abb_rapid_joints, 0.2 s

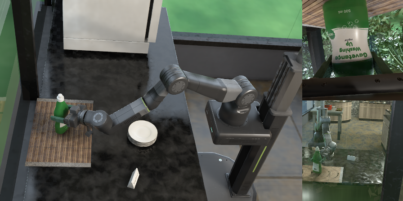R joints -17 75 45 -97 44 117, 940 113 118, 84 -47 -28, 49 87 2, 78. Torso joints 488. Camera 813 1412 1467, -15 -71 -69, -99 9 13
MoveAbsJ [-16.7,75.0,44.6,-97.4,43.8,117.5], vmax, fine, tool0;
g_MoveTo 77.8;
Set_torso [488.0];

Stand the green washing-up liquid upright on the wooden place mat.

MoveAbsJ [-16.7,75.1,44.7,-97.6,43.9,117.7], vmax, fine, tool0;
g_MoveTo 68.0;
